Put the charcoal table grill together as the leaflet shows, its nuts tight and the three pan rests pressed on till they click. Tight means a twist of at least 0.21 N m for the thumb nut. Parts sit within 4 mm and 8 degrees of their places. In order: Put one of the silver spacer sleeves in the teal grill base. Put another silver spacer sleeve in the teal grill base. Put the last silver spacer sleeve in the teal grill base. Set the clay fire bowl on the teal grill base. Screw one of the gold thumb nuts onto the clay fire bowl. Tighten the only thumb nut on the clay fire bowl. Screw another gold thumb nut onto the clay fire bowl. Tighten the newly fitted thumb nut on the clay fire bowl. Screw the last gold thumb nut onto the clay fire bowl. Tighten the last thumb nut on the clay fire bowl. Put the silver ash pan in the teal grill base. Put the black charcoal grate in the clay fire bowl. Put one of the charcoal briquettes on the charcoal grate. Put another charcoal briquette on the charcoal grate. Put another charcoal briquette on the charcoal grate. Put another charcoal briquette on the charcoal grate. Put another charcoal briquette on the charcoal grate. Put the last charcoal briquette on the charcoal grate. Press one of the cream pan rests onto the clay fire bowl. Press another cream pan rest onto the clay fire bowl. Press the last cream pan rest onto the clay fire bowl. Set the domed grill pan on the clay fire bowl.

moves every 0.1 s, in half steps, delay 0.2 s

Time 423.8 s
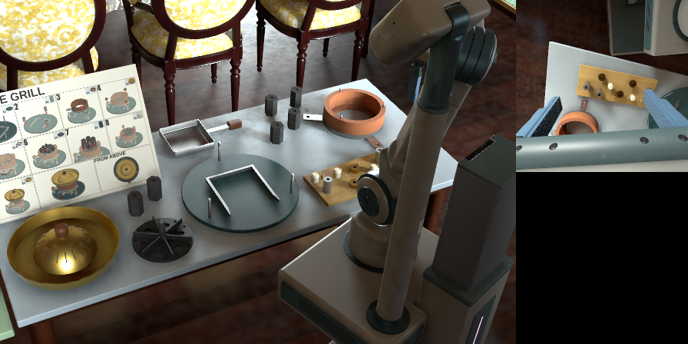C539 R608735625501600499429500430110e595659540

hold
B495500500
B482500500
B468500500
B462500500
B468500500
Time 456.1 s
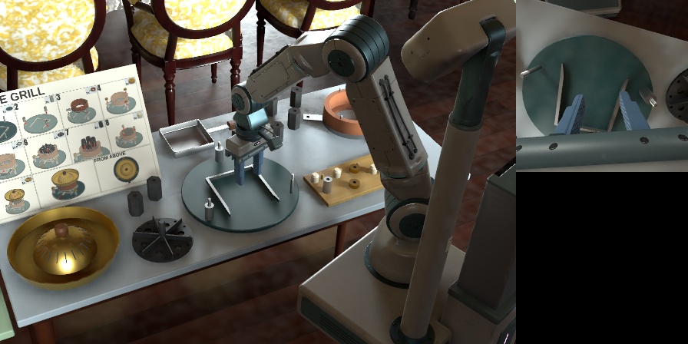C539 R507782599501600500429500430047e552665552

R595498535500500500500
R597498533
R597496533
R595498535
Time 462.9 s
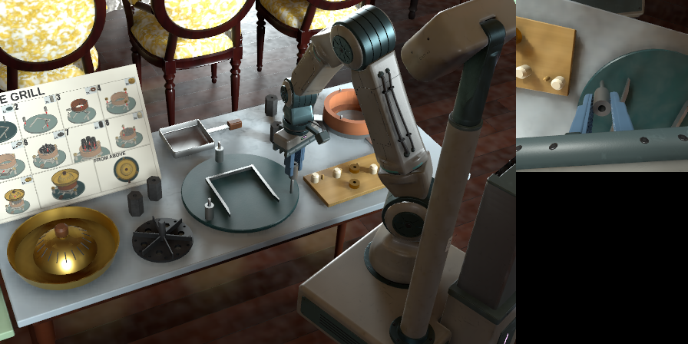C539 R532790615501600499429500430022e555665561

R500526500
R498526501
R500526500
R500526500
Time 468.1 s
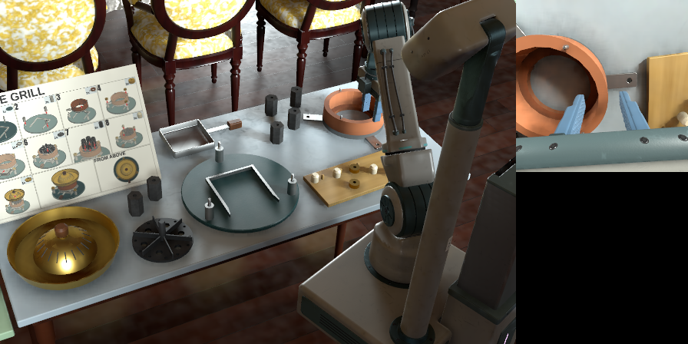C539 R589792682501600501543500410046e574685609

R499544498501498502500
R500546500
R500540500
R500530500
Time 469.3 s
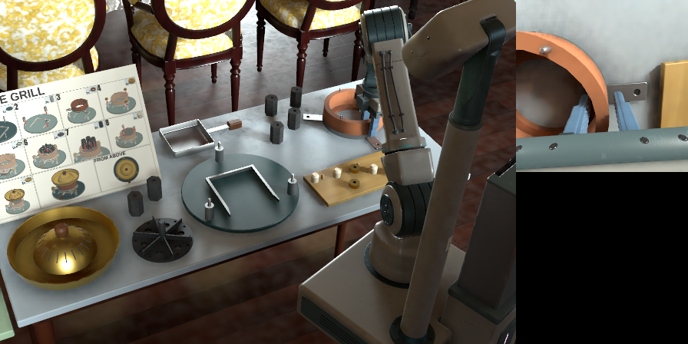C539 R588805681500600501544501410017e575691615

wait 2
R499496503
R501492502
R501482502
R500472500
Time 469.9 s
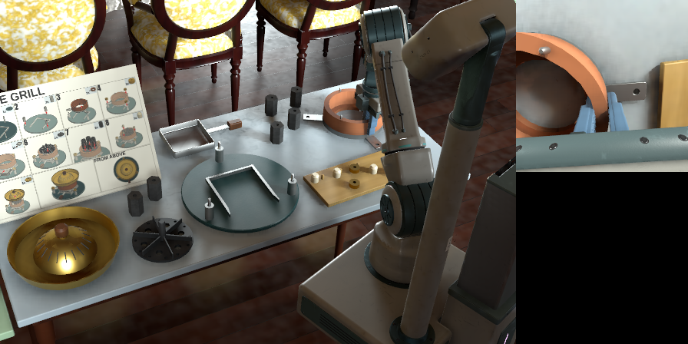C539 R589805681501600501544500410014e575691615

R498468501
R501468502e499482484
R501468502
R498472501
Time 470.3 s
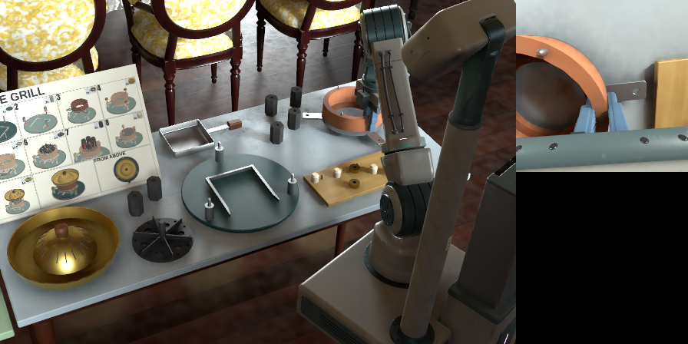C539 R589802681502600499544498410014e575690614

hold
hold
R499494503507500503500
hold
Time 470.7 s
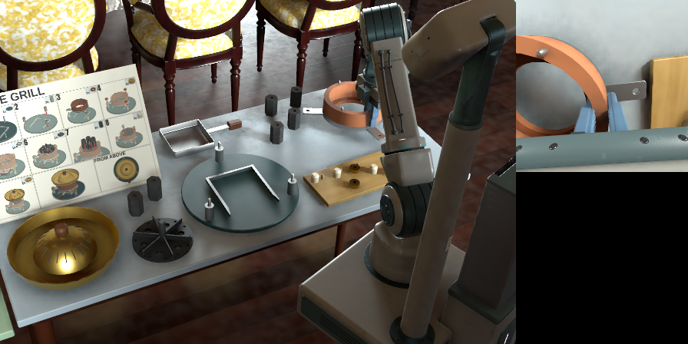C539 R589798681501600499544498410014e574688612

hold
R500486500507500503500
R500476500
R500460500
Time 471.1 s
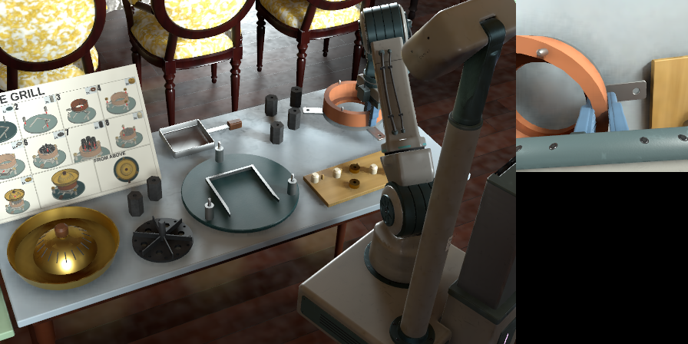C539 R589798681501600500544499410014e574688612

R499446498
R497432499
R494428494505502504500
R479436485505508504500
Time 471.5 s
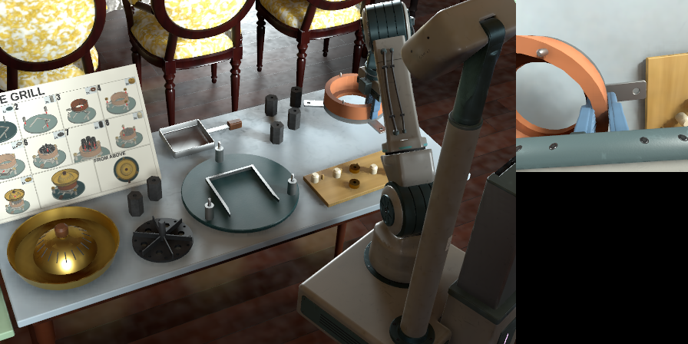C539 R589790681501600501544500410014e575685609

R461452472505514504500
R449470461504516502500
R446486456504518502500
R445492454504518502500e469482463
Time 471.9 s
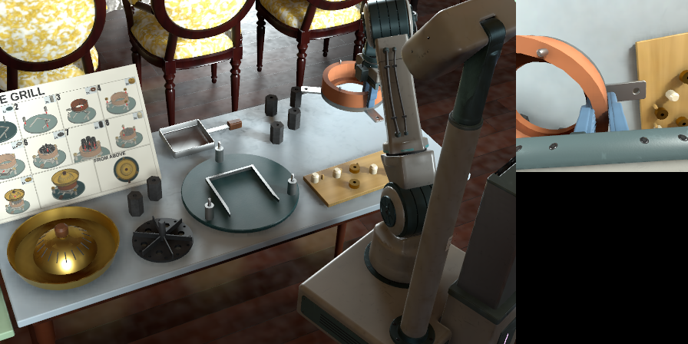C539 R583780677500600501538501407014e574678602

R445492454504516502500
R443492455506516501500
R448492455506518501500
R446494456504518502500
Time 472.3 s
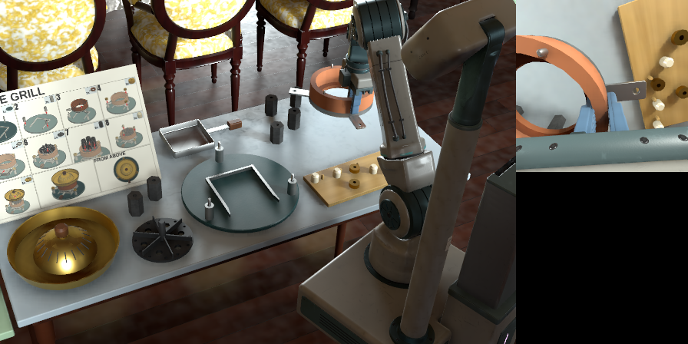C539 R572779667501600501525501403014e567674594

R444494457504516502500
R443492458504516502500
R444492457506516501500
R443494455506516501500
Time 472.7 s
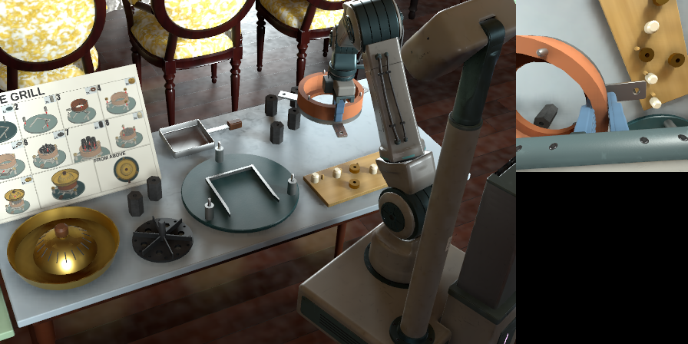C539 R562779659501600501513500401014e564671586

R443496455506516501500
R443496455506518501500
R442494454506518501500
R442492454506516501500
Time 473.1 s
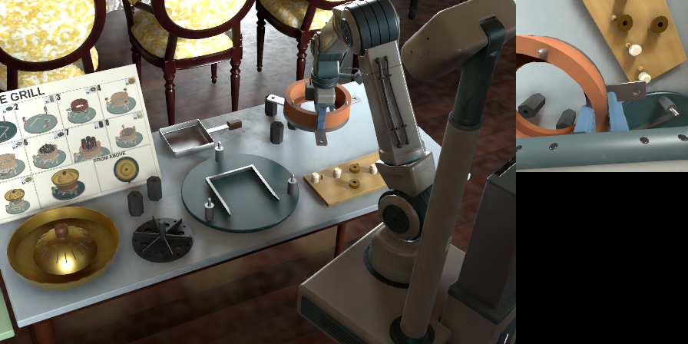C539 R549779649501600501499501400014e561669579

R442494454504516500500
R443494455504516500500
R443494455504516500500
R446494456506516501500
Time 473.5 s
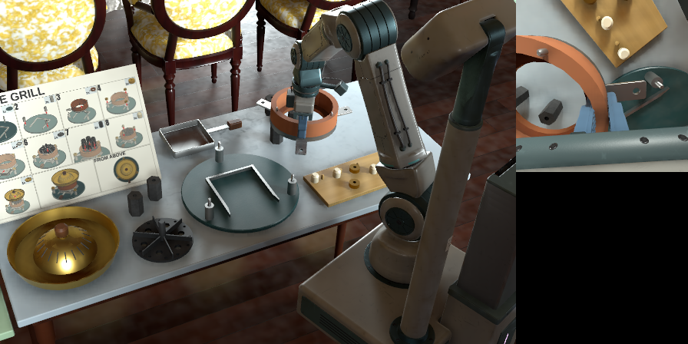C539 R537779639501600501486501401014e558667572

R446498459506518501500
R446498459504518500500e475504476
R446498456504516500500
R448496455504516500500
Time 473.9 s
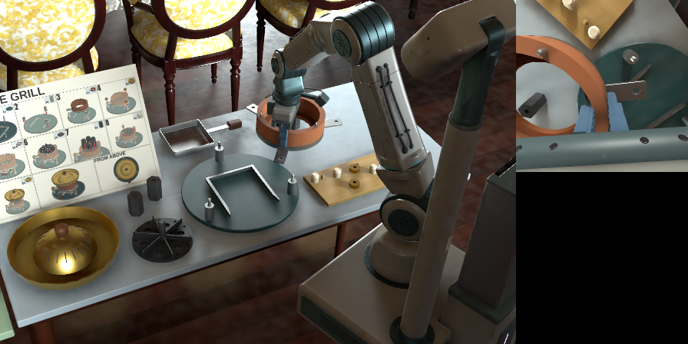C539 R526779631500600501474501403014e555666567

R449494457504518500500
R447494458504518500500
R444494457504516500500
R445492454504516500500
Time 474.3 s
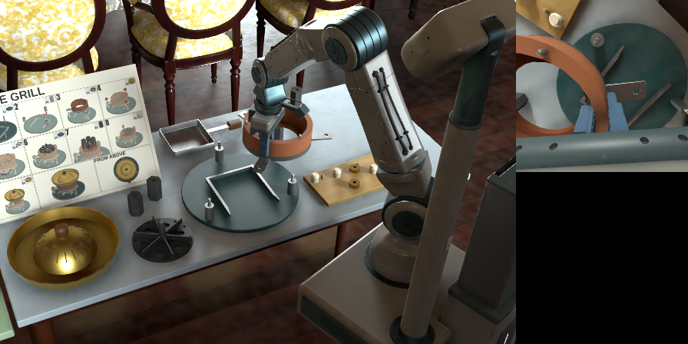C539 R514780620500600501460501408014e551667562

R446492456505516497500
R444492457505516497500
R444494457504516500500e471512473
R444492457504514500500
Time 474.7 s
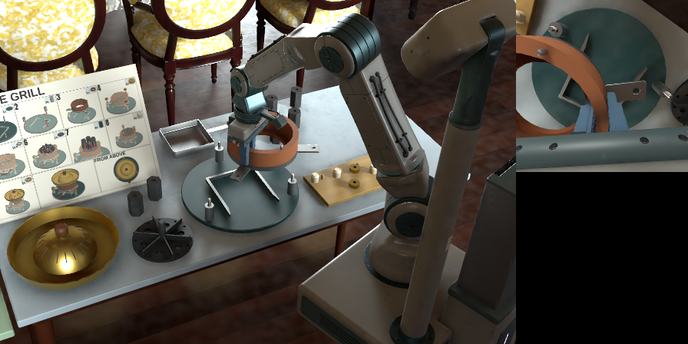C539 R503779612500600501450501413014e548667557

R447494458503508498500
R459508469
R474522481503500498500
R489524493
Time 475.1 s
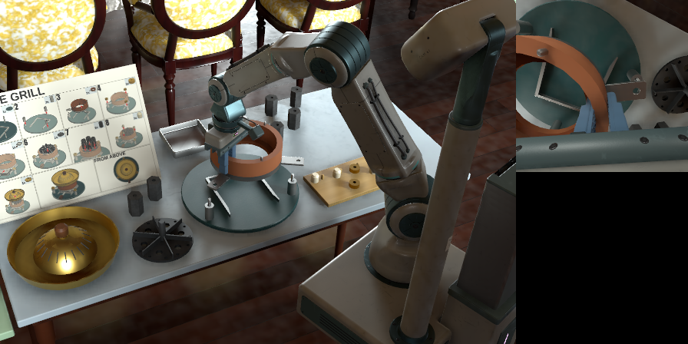C539 R490779602500600501442501419014e543669552

R499516498
hold
R503498501
hold
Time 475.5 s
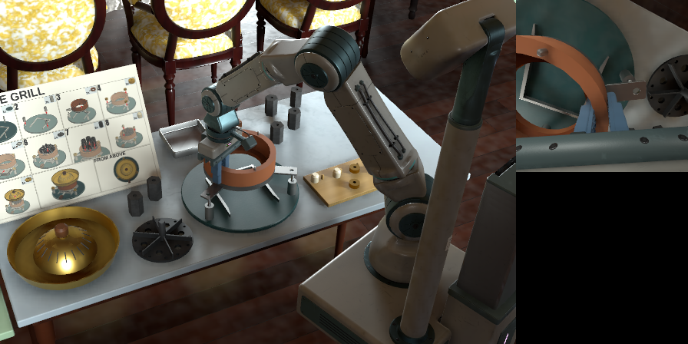C539 R488785600500600500442500419014e539672552

hold
R504496502504502495500
R504498502
R504500502504500495500
R504500502504500495500
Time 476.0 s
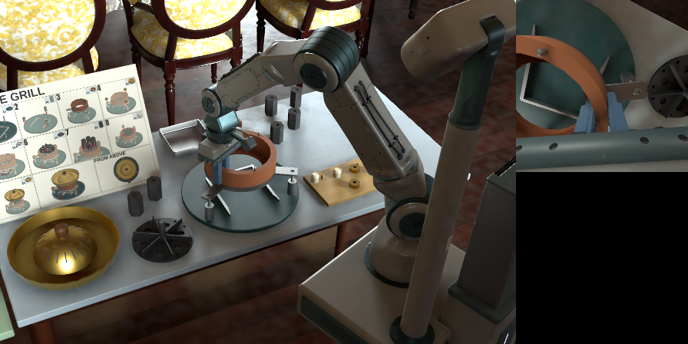C539 R488785600500600500441501419014e538672552

R504500502504500495500
R504500502504500495500
hold
hold
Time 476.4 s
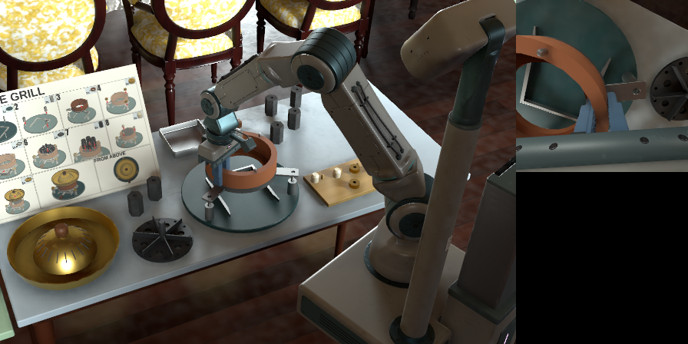C539 R488787600502600500441501419014e537673552

hold
hold
hold
R503494501
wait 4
R501494502
hold
R501492502503498498500
R501492502
hold
hold
